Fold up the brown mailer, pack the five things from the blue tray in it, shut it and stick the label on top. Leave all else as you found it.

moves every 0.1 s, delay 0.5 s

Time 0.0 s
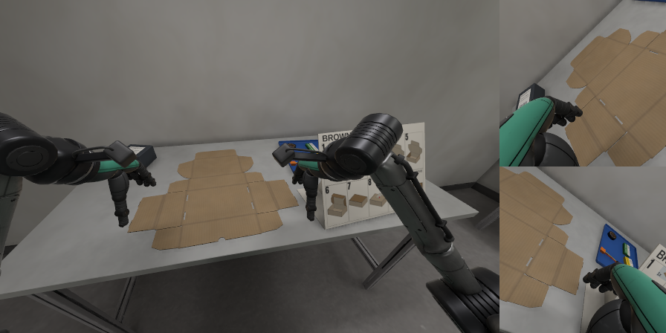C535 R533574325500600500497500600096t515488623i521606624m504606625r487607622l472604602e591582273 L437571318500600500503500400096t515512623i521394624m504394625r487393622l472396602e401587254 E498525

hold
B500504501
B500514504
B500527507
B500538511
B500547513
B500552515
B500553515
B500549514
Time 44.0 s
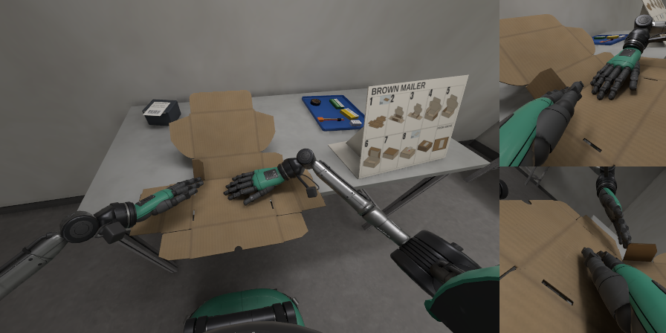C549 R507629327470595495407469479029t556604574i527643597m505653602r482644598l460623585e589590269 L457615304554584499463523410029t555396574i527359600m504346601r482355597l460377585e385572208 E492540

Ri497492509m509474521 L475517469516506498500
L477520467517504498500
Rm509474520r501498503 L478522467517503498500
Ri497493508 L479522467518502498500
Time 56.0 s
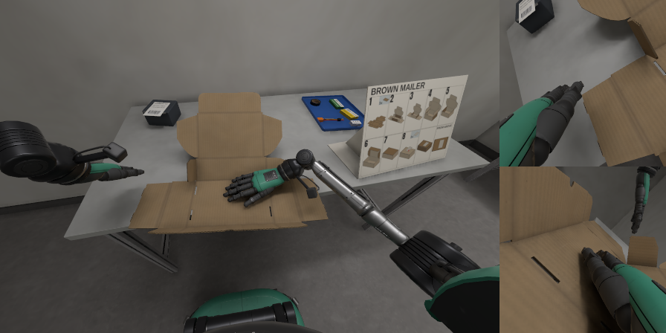C548 R507630326469595495408469476031t556604574i527644595m505655600r482645597l460623585e589590270 L418597306503596471523471407029t555396574i527357597m504347602r483355598l460378585e375520229 E492540

Rr500496504 L510511506497506496500e510549507
L520512509497508496500e513549515
L528508514498510496500e516546522
Ri500493507r500497503 L533504517498512496500e518540527
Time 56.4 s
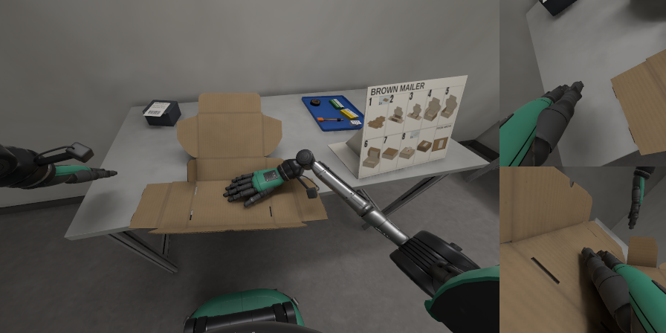C548 R507630326469595495408469476030t556604574i527644596m505654601r482645598l460623585e589590270 L405597304504596472531472409029t555396574i527357597m504347602r483355598l460378585e373536217 E492540

L535500518499513497500e519533530
L535497516500514499500e518526530
Rr500497503 L532495515500513499500e517519528
L526494513500510500500e515513524
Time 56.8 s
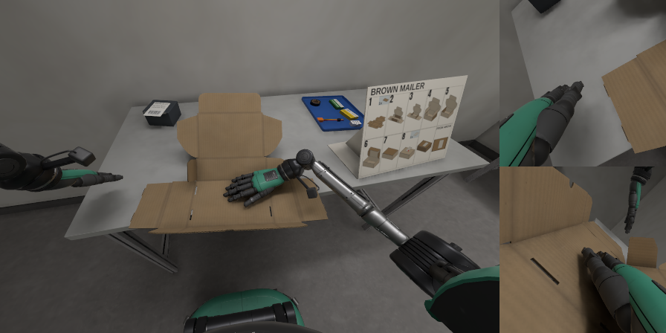C548 R507630326469595495408469476030t556604574i526643597m504653602r482644598l460623585e589590270 L407601304508594468523467409029t555396574i527357597m504347602r483355598l460378585e377558219 E492540

L520495510501508500500e512509518
Rm496474520r500498503 L514497507501506500500
hold
L501500503
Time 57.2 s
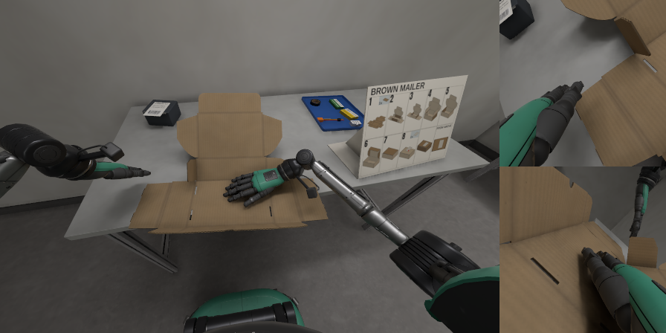C548 R507630326469595495408469476030t556604574i527643597m504653602r482644598l460623585e589590270 L422601310505594465504465406029t555396574i527357597m504347602r483355598l460378585e385572231 E492540

Rr500498502
Rm496474521
hold
Rr501498502
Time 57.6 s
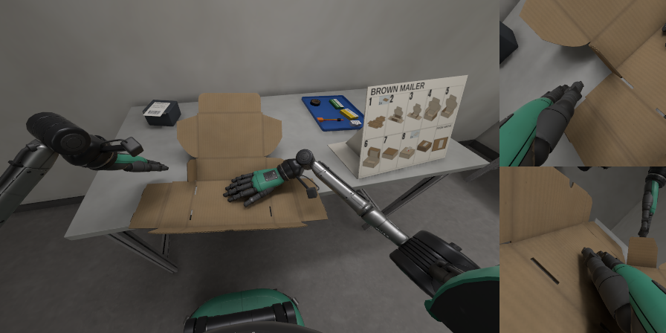C548 R507630326469595495408469476030t556604574i527643597m504654602r482644598l460623585e589590270 L431599314500594466492466406029t555396574i527357597m504347602r483355598l460378585e390577239 E492540

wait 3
L500514502499500500500
R502515499 L501526502
R502508499r500498502 L501530502
R503501499 L501526502
R502502499500501490500 L500522501
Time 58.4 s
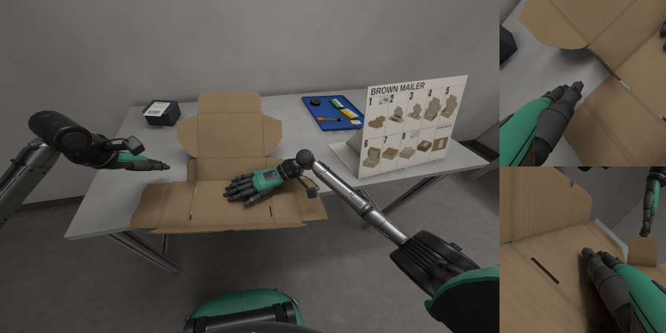C548 R507630326469595495408469476030t556604574i527644597m504654601r482645598l460623585e589590270 L431599314500594466492466406029t555396574i527357597m504347602r483355598l460378585e390577240 E492540

R502505500m497477518r500501499 L500517500
Rr500502498 L500510500
R503509501m498479516 L500506499
Ri501498502 L500504495m501501501
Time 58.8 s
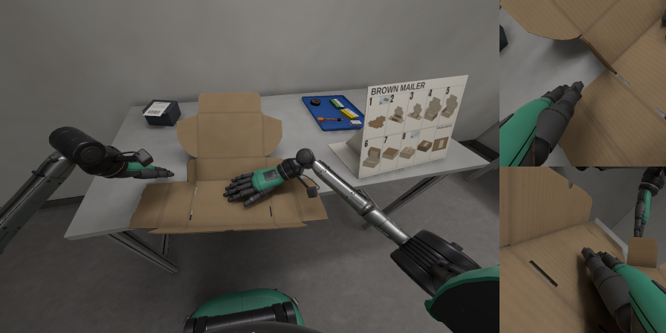C549 R507629326471595495408470476028t556604574i526642599m504652604r482643599l460623585e589589270 L432608314500594465492465407029t555396574i527357597m504347602r483355598l460378585e391579237 E492540

Ri501499501m498480516 L500503489m501501502
Rm498481515 L500503489497499500500m501502502
Ri500500501 L500502492498498500500m501503504
Ri500501500m498483514 L501502492498496500500m501504506
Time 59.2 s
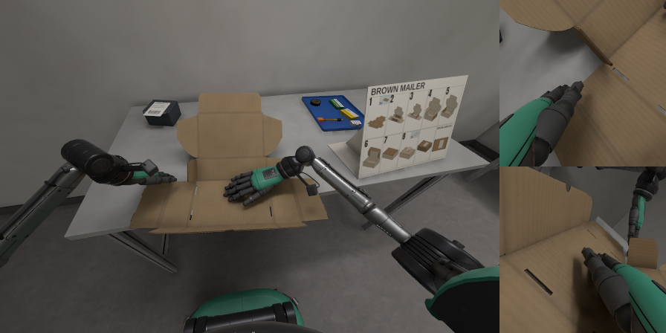C548 R507627326474596495407473476025t556604574i526639602m503649607r482644598l460623585e590589271 L432613314500594467492467406030t555396574i527357597m504346601r483355598l460378585e391580235 E492540

Rm498484513 L502501490498494500500
Ri500501499 L503501488498493500500m500505507
Ri500501499m498482514 L503502486498493500500m499505506
Ri500501498m498483514 L503502486498493500500m499506507
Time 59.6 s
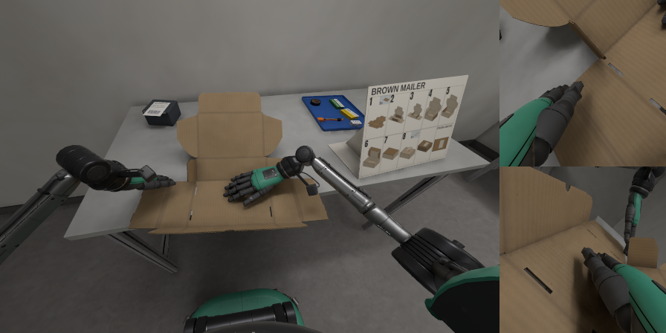C549 R507627326474596495407473476026t556604574i527639601m504650606r482645598l460623585e590589270 L432614311500594467493467406032t555396574i527357597m504343597r483355598l460378585e390579231 E492540

Ri500501498m498484513 L504502487497493500500
Rm498485513 L503503490497495499500m499506507
Ri500502497m498486512 L502504492497497499500
Rm498486512 Lm499507507
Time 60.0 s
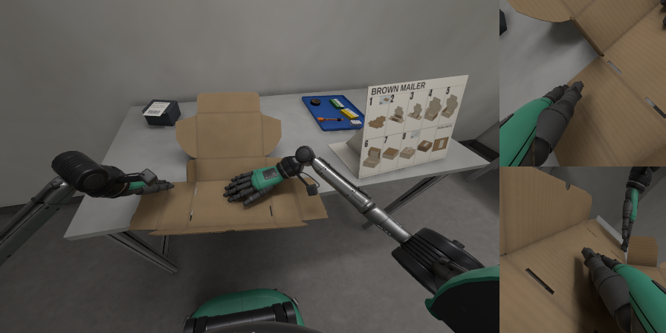C549 R508627326474596495407474476028t556604574i527642600m504651605r482645598l460623585e590589270 L433613306503594467501467406032t555396574i527357597m505342597r483355597l460378585e389579228 E492540

Ri500502496m498487512 L500502497m500506505
R502512500i500503496m498487512 L500492500m500507507
R502517500i500503495m498487512 L499482502m500505504
R501519500i500502496m498486513 L499477504m500503502
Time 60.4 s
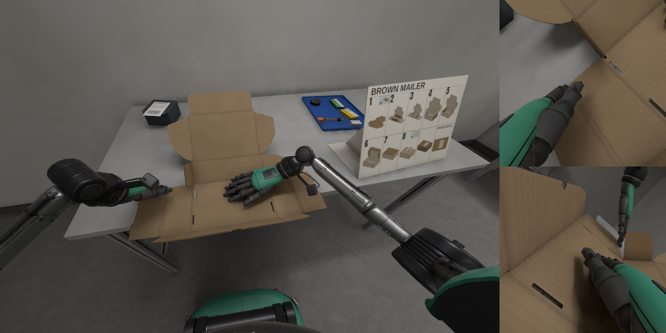C549 R508627326474596495407474476027t556604574i527641600m504651604r482645598l460623585e590589270 L434613302506594468508467406030t555396574i527357597m505345600r483355597l460378585e388579225 E492540

R501520500i500502496m498485514 L499478506m500497496
R501518500i500502496 L499486505m500495494
R501516499i500502496m498482517r500498503
Ri499501496r500496504 Lm500495494
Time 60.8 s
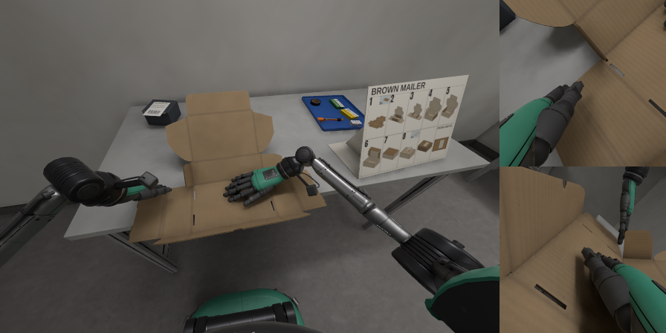C549 R508628326474596495407473476030t556604574i527643598m504653602r482645597l460623585e590589270 L435611302507594467509466406028t555396574i527357597m504351607r483355597l460378585e388579225 E492540

Ri499501496m498480519r499496504
Ri500501496r499495506 L499501500501500500500m500496495
Ri500500499r499496505 L497503495504503498500
Ri500497505m498477522 L494504490507507495500
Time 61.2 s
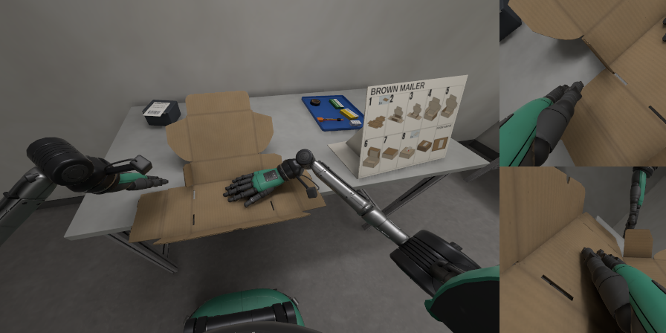C549 R508630326471596495407471476033t556604574i527647593m505657597r483648594l460623585e589590270 L434603303507594466509465407027t555396574i527357597m504352609r483355597l460378585e388578230 E492540

Ri500497506m497476522r499494507 L493505485509510493500
Ri500497505m497475523r499493508 L494505483511512493500m500496496
Rm497477521r499493508 L494505483511513493500
Rm497477521r499493508 L494505484511512493500
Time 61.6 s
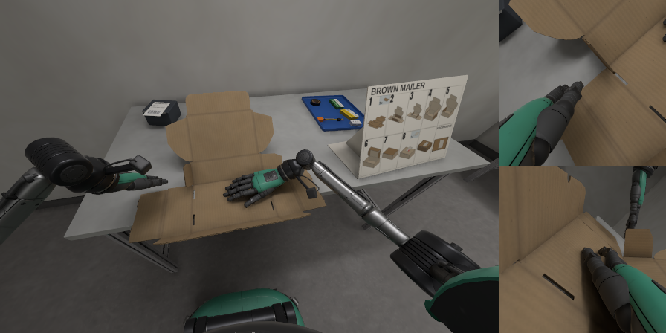C549 R508631326471596495407471476034t556604574i527648588m505657597r483648593l460623585e589590269 L434603303507594467509466406028t555396574i527357597m504351607r483355597l460378585e388578230 E492540

Ri501497504m498477521r500492509 L493506483511512492500m500496495
Ri501498504 L492507482511512492500m500497497
Ri501497505m498476522r500492509 L492507482511512493500
Ri500495506r500492509 L492507483511512493500m500498497
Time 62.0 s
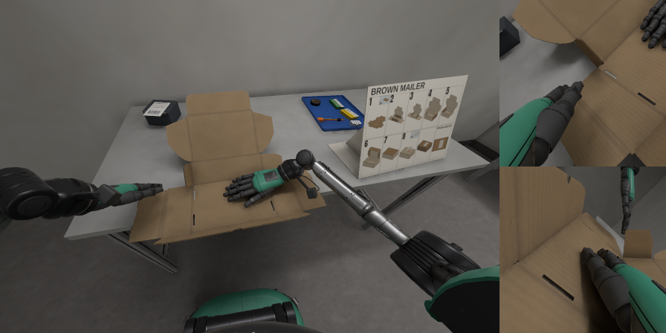C548 R508630326471595495408470476033t556604574i527647592m505657598r482647594l460623585e589590269 L432605297511597477494478403028t555396574i527357597m504350607r483355597l460378585e384573212 E492540

R501515499i500494507m497475522r500491509 L492506483511512493500m500500499
Rm497474523 L492507483510512492500m500501501
Rm497474522 L494509483510511491500
Rm498474522 L496511482509510489500
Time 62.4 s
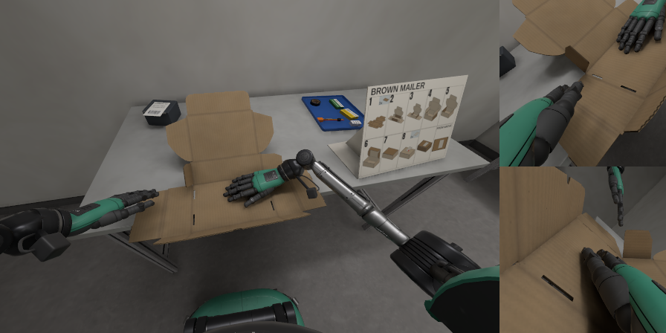C548 R508630326470595495408470476032t556604574i527646593m504656599r482646596l460623585e589590270 L430607289520598494472500404030t555396574i527357597m504346602r483355597l460378585e393575191 E492540

Ri500495505 L499514481508510487500
Rm497474522 L501516481506509486500
Rm497473522 L502517481505509485500
Ri500495505 L503518480505509485500
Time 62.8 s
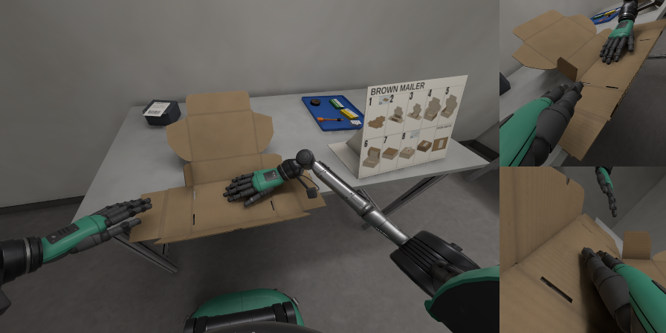C548 R507630326470595495408469476031t556604574i527645596m504654601r482645598l460623585e589590270 L427609282531595506457519412030t555396574i527357597m504346601r482355597l460378585e405576177 E492540

Ri500495506m497474521r499494507 L504520478505508484500
L507522477505506485500
Rm497473521 L516525477505503488500
Rr499494506 L526525481505500491500
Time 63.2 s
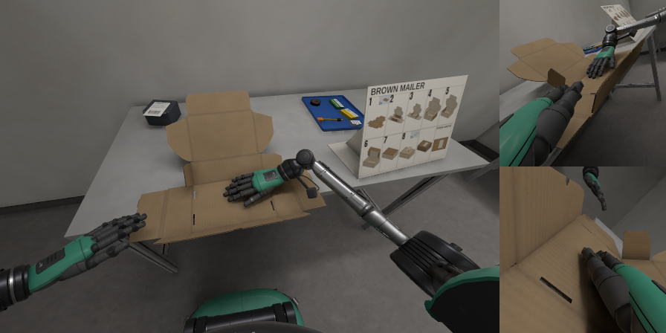C548 R507630326469595495408469476030t556604574i527644596m504654601r482644598l460623585e589590270 L428615273549586511452538421030t555396574i527357597m504346602r482355597l460378585e414579172 E492540

Rr500493507 L532514495501500496500
L531499512497502500500e503501499
Rr500495505 L514485524493505503500e479500509
Ri500496504m498474521 L496476530490508506500e461501521
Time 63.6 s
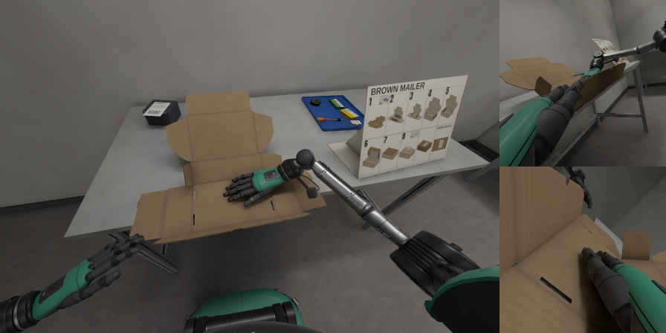C548 R507630326469595495408469476030t556604574i527644596m504654602r482644598l460623585e589590270 L431623263568572513454556430030t555396574i527357597m504346602r482355597l460378585e421582172 E492540

L491472532488510508500
Rr500495504 L496474532489511509500
Ri500495505 L502479531491512510500
L506485529493513511500m500498497
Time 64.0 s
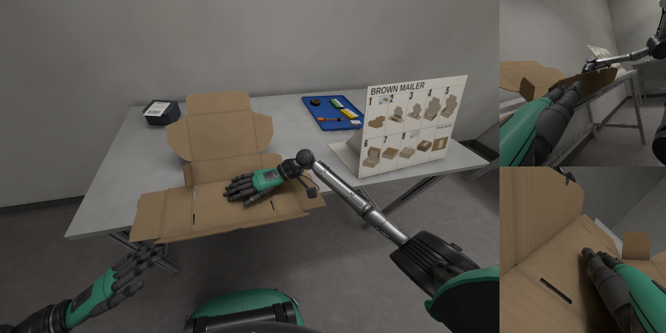C548 R507629326469595495408469476030t556604574i527644597m504653602r482644599l460623585e589590270 L444626262572568512456558432030t555396574i527357597m504346602r483355598l460378585e428584170 E492540

Rr500494506 L510492527495513510500
L512498524497513509500
L512502520497512509500
Ri500495506m498473521 L509503514499510507500
